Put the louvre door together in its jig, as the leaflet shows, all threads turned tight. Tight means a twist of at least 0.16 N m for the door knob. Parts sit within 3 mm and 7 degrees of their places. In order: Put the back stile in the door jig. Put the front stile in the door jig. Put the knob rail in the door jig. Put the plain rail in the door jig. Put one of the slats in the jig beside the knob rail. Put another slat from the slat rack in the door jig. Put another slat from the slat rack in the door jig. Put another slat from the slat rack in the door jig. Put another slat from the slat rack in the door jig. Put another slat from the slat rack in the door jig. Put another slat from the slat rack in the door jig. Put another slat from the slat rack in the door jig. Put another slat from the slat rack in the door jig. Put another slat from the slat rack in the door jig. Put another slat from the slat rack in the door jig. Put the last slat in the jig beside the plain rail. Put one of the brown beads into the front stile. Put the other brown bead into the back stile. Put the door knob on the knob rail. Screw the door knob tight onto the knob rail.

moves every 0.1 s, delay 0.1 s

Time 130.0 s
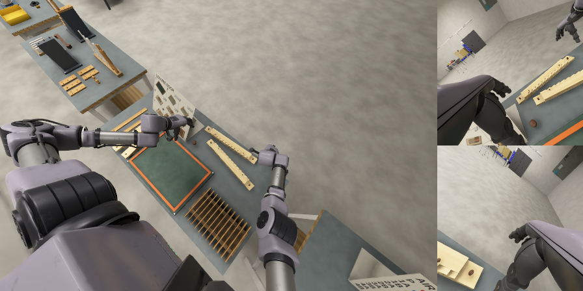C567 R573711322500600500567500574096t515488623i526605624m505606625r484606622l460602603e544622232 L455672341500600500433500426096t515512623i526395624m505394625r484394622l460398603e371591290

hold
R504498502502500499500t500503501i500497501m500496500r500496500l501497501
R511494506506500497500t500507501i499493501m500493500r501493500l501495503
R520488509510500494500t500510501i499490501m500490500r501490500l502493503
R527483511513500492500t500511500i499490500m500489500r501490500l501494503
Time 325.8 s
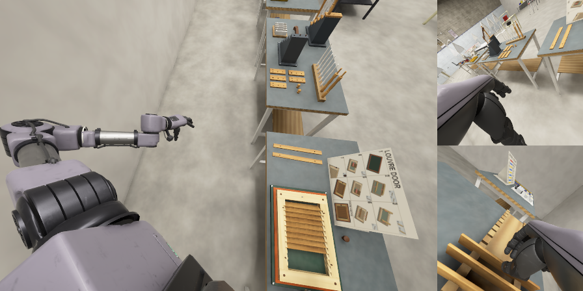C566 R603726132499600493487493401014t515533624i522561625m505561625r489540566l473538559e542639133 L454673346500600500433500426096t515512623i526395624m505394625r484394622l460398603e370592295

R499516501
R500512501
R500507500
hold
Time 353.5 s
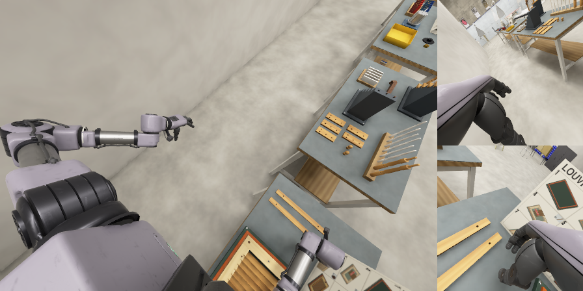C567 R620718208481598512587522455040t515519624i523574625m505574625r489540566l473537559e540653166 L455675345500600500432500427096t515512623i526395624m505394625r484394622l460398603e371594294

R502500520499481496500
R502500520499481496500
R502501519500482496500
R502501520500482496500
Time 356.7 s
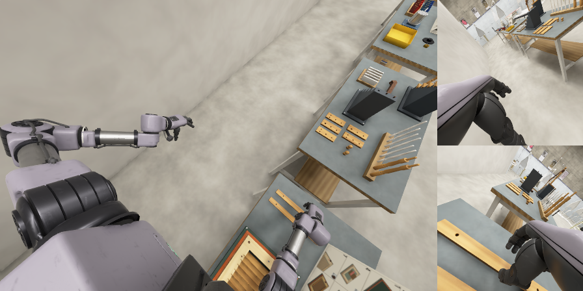C567 R624733245501600501570499571040t515519624i523574625m505574625r489540566l473537559e546651186 L455675345500600500432500427096t515512623i526395624m505394625r484394622l460398603e371594294

R501522500
R501518500
R500512500
R500506500
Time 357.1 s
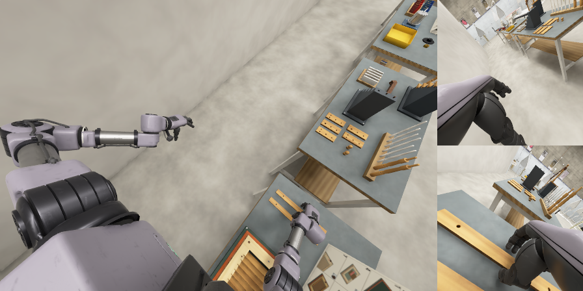C567 R625741245501600501571498571040t515519624i523574625m505574625r489540566l473537559e550648192 L455675345500600500432500427096t515512623i526395624m505394625r484394622l460398603e371594294

R499503500
hold
Ri500499500m500499500
Rt500505500i500495500m500495500
Rt500509500i499492500m500492500
Rt500512500i499490500m500489500
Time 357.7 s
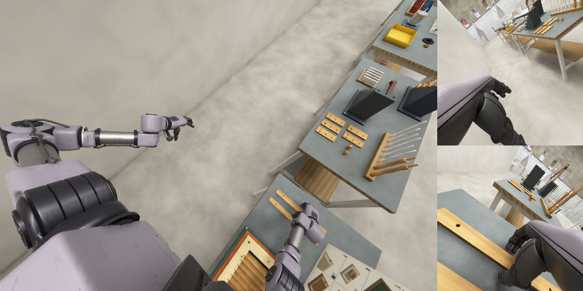C567 R625741246501600501571499571040t515518624i523573625m505573625r489540566l473537559e551648193 L455675345500600500432500427096t515512623i526395624m505394625r484394622l460398603e371594294

Rt500512500i500496500m500495500
Rt500512500i500495500m500495500
Rt501504499i500499499m500498499
Rt501510497i500495499m500495498r500500497l500500498
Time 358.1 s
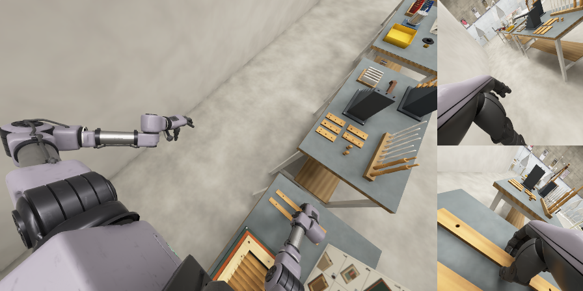C567 R625741246500600501571499571026t515523625i522564625m505564626r489540566l473537559e551648193 L455675345500600500432500427096t515512623i526395624m505394625r484394622l460398603e371594294

Rt502517495i499493498m500493497
Rr500500497l500500497
R499501499t502518496i499493498m500492497r500500497
R499491499500500499500l500500498
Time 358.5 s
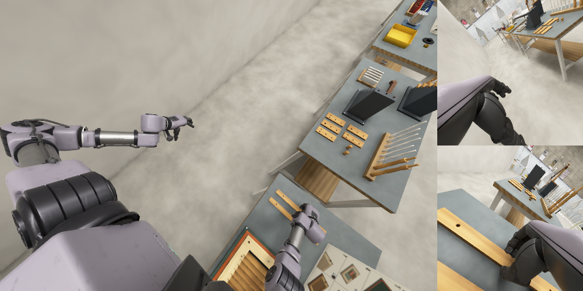C567 R625741246500600501570499571024t515524624i522563625m505563625r489540563l473537556e551648193 L455675345500600500432500427096t515512623i526395624m505394625r484394622l460398603e371594294

R499478500i499492498r500500497l500500498
R499465500t501517496r500500497l500500498
R497460498500498500500
R487462491500494500500r500501497l500501498
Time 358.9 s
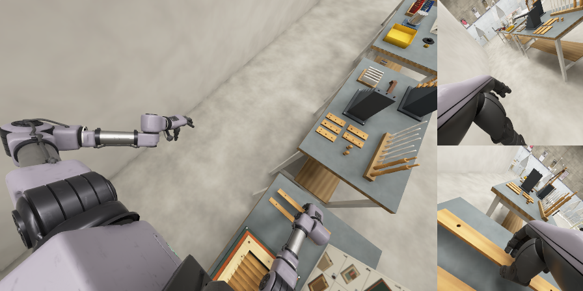C567 R624730245501600501570498571023t515525624i522563625m505563625r489540559l473537554e546650187 L456675345500600500432500427096t515512623i526395624m505394625r484394622l460398603e371594294

R476470483500490500500
R466483476500486501500
R460493473500483501500r500501499l500501499
R456499471500482501500
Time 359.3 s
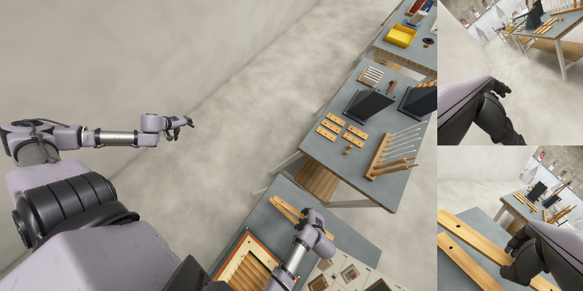C567 R613719238501600501558498582023t515525624i522563625m505563625r488541557l473538552e537654172 L456675345500600500432500427096t515512623i526395624m505394625r484394622l460398603e371594294

R455501469500481501500
R456501470500482501500r500501499l500501499
R456501470501482501500
R455501470501481501500
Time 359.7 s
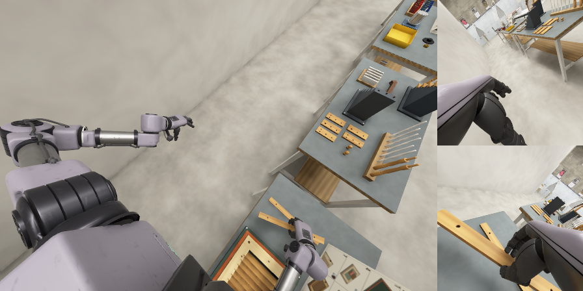C567 R593719225501600501534499594023t515525624i522563625m505563625r488543556l472540551e527653154 L456675345500600500432500427096t515512623i526395624m505394625r484394622l460398603e371594294

R456501470500481501500
R456501471500482501500
R455501469500481501500
R456501469500481501500
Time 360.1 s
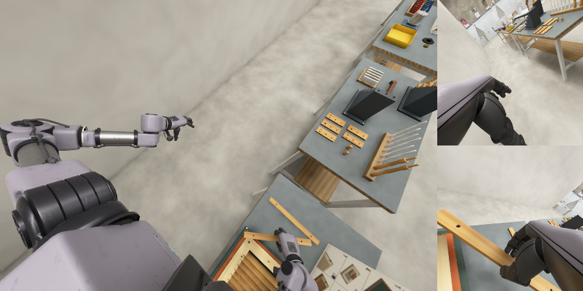C567 R574719212501600501507498600023t515525624i522563625m505563625r488543555l472540551e518647138 L455675345500600500432500427096t515512623i526395624m505394625r484394622l460398603e371594294

R456501470500482501500
R455501470500482501500
R454501469500481501500
R456501470500481501500
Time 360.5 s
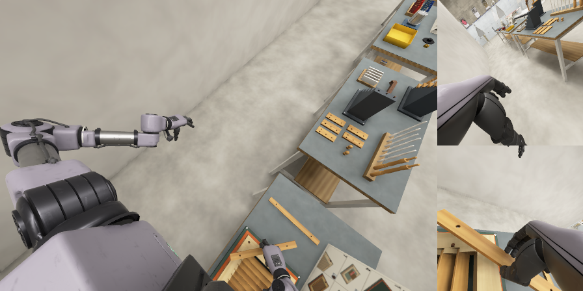C567 R555719199500600501479499598023t515525624i522563625m505563625r488543555l472540551e511639125 L455675345500600500432500427096t515512623i526395624m505394625r484394622l460398603e371594294

R456501470500481500500
R456501470500482500500
R455501470500482501500
R456500470500482501500
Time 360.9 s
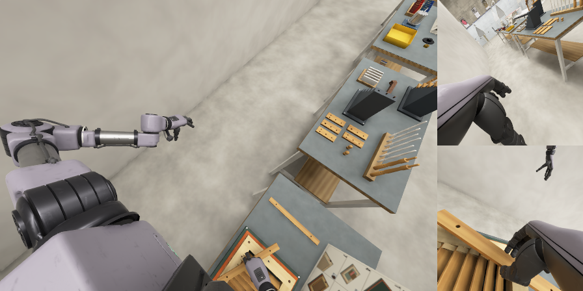C567 R535719186500600502453499588023t515525624i522563625m505563625r488543555l472540551e503631117 L455675345500600500432500427096t515512623i526395624m505394625r484394622l460398603e371594294

R457501471499482501500
R457503471499482501500
R461506475500484501500
R473512482500489500500
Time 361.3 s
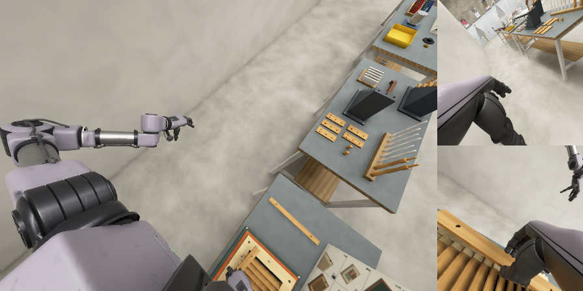C567 R516720174499600501431499573023t515525624i522563625m505563625r488543555l472540551e492623114 L455675345500600500432500427096t515512623i526395624m505394625r484394622l460398603e371594294

R486517490500494500500
R495512497
hold
R500500500
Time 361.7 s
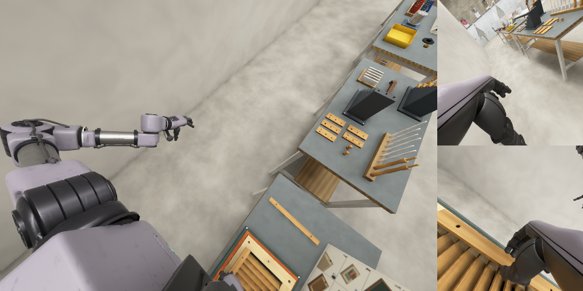C567 R511725170499600502426498567023t515525624i522563625m505563625r488543555l472540551e487623117 L455675345500600500432500427096t515512623i526395624m505394625r484394622l460398603e371594294

hold
hold
hold
R500503500498500501500
R499506501497499502500
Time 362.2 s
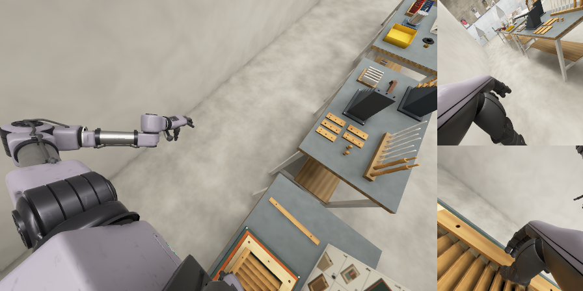C567 R511725170499600501426499567023t515525624i522563625m505563625r488543555l472540551e487623117 L455675345500600500432500427096t515512623i526395624m505394625r484394622l460398603e371594294

R499505502
R500503500
R501502498
R502502498
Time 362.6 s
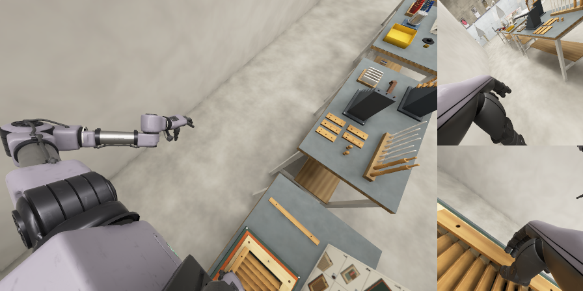C567 R510727171497600499425499566023t515525624i522563625m505563625r488543555l472540551e487625119 L455675345500600500432500427096t515512623i526395624m505394625r484394622l460398603e371594294

R502501498
R502500498
hold
R501500498
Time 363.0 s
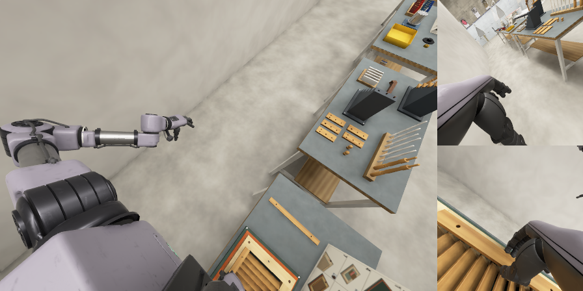C567 R511728170497600499425499566023t515525624i522563625m505563625r488543555l472540551e488625118 L455675345500600500432500427096t515512623i526395624m505394625r484394622l460398603e371594294

R500500499
R499500500
R498500501
R497500502
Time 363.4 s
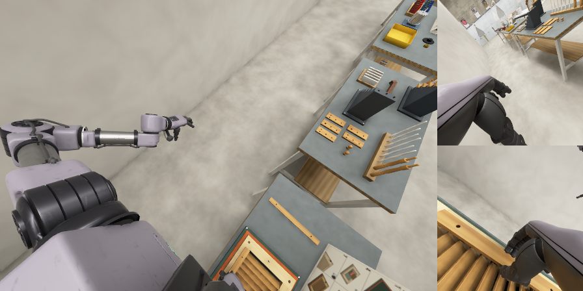C567 R511728170497600499425499566023t515525624i522563625m505563625r488543555l472540551e488625119 L455675345500600500432500427096t515512623i526395624m505394625r484394622l460398603e371594294

R499501501
R500501500
R501502499
R502502499
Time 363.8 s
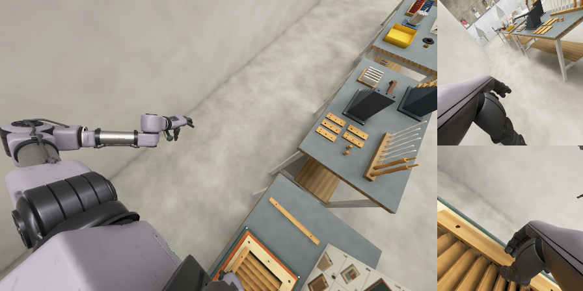C567 R510728170498600499425499566023t514525624i522563625m505563625r488543555l472540551e488626119 L455675345500600500432500427096t515512623i526395624m505394625r484394622l460398603e371594294

R501502500
R500502500
hold
hold
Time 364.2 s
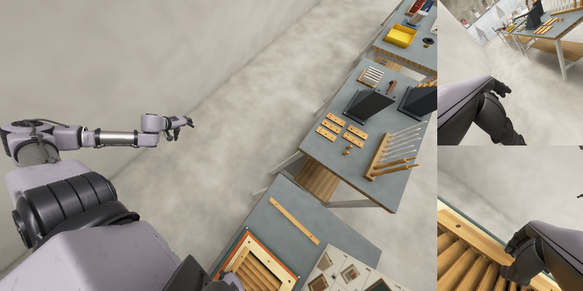C567 R511729170497600499425499566025t515524625i522563626m505563625r488543555l472540551e488626119 L455675345500600500432500427096t515512623i526395624m505394625r484394622l460398603e371594294

Rt501509498i500496499m500496499
Rt500501500i500499500m500499500
Rt500499500i500501500m500501500
hold
Rt500499500i500501500m500501500
Ri500501500m500501500
Rt500495500i501505500m500505500r500500501
Ri501509500m500508500r500498505l500499504
Rt501497500i501507500r500499505
Rt501500500r500499505l500499504
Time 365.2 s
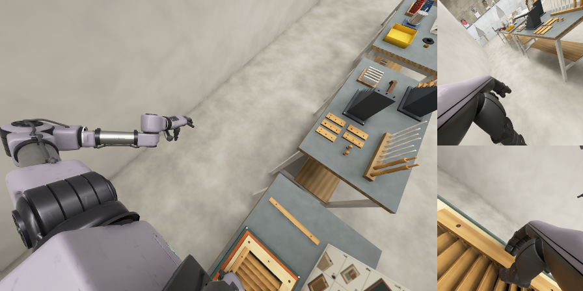C567 R511729170497600499425499566035t514519625i522569626m505569625r488542557l472540552e488626119 L455675345500600500432500427096t515512623i526395624m505394625r484394622l460398603e371594294

Rt500502500r500499505l500499504
Rt500502500r500499505l500499504
R500497500r500499504
R501490499501500498500
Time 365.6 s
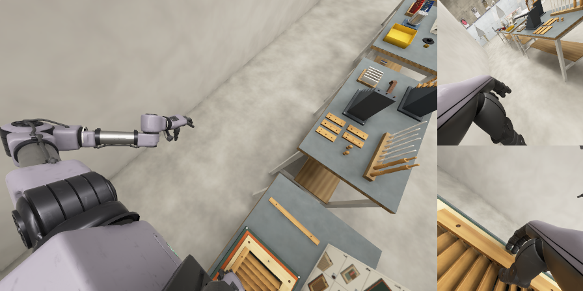C567 R511729170497600499425499566038t515520624i523573626m505573625r489541564l473538557e488626119 L455675345500600500432500427096t515512623i526395624m505394625r484394622l460398603e371594294

R502489498501500497500t500504500i500496500m500496500l500500501
Rt500505500i499494500m500495500
Rt500505500m500495500
Rt500505500i499494500m500495500
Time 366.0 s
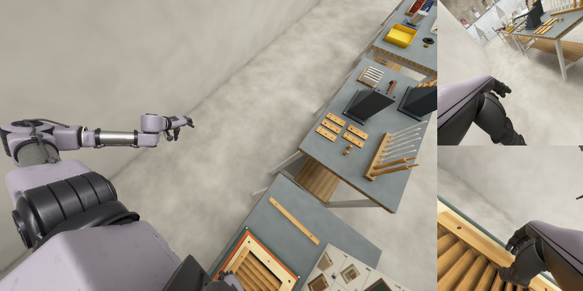C567 R511726169500600500425500566031t515523624i522570626m505570625r489540566l473538559e487624117 L455675345500600500432500427096t515512623i526395624m505394625r484394622l460398603e371594294

Rt500504500i499494500m500495500
Rt500505500i499494500m500495500
Rt500505500i499494500m500495500
Rt500505500i499494500m500495500
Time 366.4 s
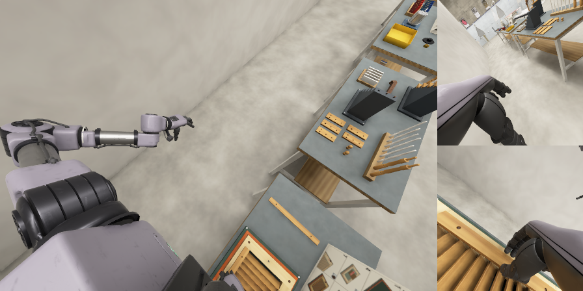C567 R511726170500600500425500566019t515529625i522562626m505564625r489540566l473538559e487624117 L455675345500600500432500427096t515512623i526395624m505394625r484394622l460398603e371594294

Rt500505500i499493500m500495500
Rt500505500i499493500m500495500
Rt500505500i499494499m500494500
Rt500505500m500494500
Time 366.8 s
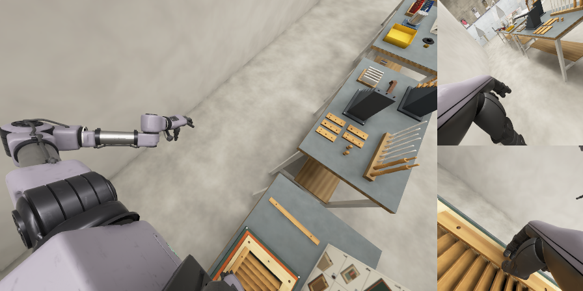C567 R511726170500600500425500566006t515535625i521555626m505558626r489540566l473538559e487624117 L455675345500600500432500427096t515512623i526395624m505394625r484394622l460398603e371594294

Rt500505500m500495500
Rt500505500
R500502500t500504499i500498500m500498499
R500507500t501509497i500495499m500496498r500500498l500500498
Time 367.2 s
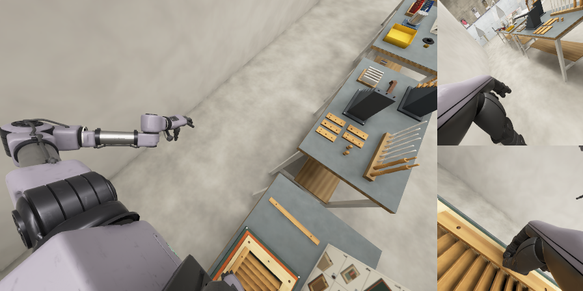C567 R511726170500600500425500566000t515540625i521552625m505551626r489540566l473538559e487624117 L455675345500600500432500427096t515512623i526395624m505394625r484394622l460398603e371594294

R500510500t501513495i499492497m500493497r500500497
R500512500t501511496i499493497m500495498l500500497
R500513500t501513495i499492497m500495498r500500497
Rt502513495m500496497r500500497l500500498
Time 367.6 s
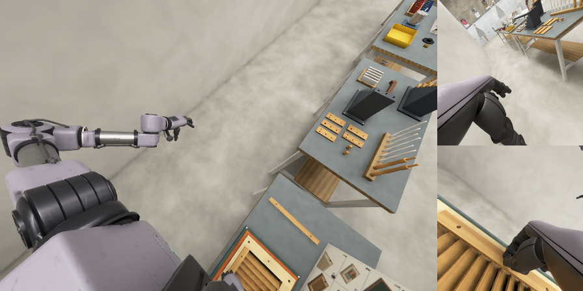C567 R511727170500600500425500566000t515541624i521551626m505548625r489540563l473538557e487625118 L455676345500600500432500427096t515512623i526395624m505394625r484394622l460398603e371594294

R500509500t502514495i499492497m500495497l500500498
R500502500r500500497l500500498
R500499500
R501498499r500501497l500501498
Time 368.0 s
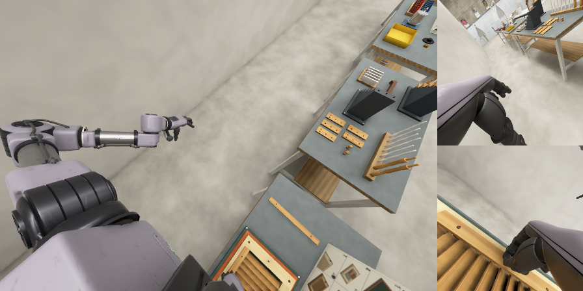C567 R511727170500600499425500566000t515542624i521551626m505548624r489540560l473538555e487624118 L455676345500600500432500427096t515512623i526395624m505394625r484394622l460398603e371594294

Rm500496498l500501498
Rr500501498l500501498
Rr500501499l500501498
Rt502512495r500501499
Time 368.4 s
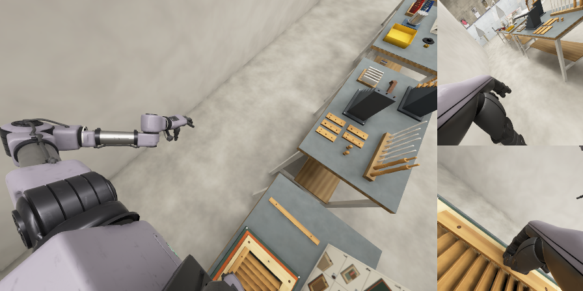C567 R511727169500600500425500566000t515542624i521551626m505548624r488542557l472539552e487624118 L456675345500600500432500427096t515512623i526395624m505394625r484394622l460398603e371594294

Rr500501499l500501499
R500498501t502513495
R502487502500502500500t500504499i500497499m500500499r500501498l500501499
R507478505500504500500t500502499i500499499m500501500r500501500
R519477512500509500500t500495500i501506500m500508501r500499503l500499502
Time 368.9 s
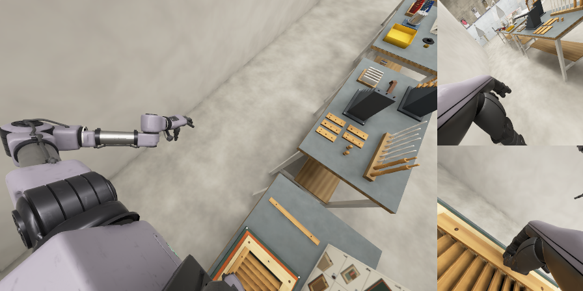C567 R512723170500600500426500568000t515542624i521551626m505549624r488543555l472540550e487623117 L455675345500600500432500427096t515512623i526395624m505394625r484394622l460398603e371594294

R531482520501514500500t500484500i502519502m500518502r500499505l500499505
R537490524501517500500t500478501i502520501m500519501r500497508l501498508
R539498525500518500500t500482500i502517499m500518500r500499505l500499505
R538501525500518500500r500499505l500499504
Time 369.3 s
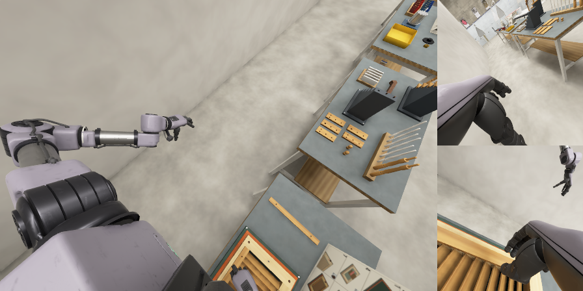C567 R526717179500600500443500582028t515525625i522569627m505567626r489541562l473539557e495623112 L455675345500600500432500427096t515512623i526395624m505394625r484394622l460398603e371594294

R537501524501518500500t500497500r500500504l500499502
R539501525501518499500i500501500r500499503
R538502525500518499500
R538502525500518500500
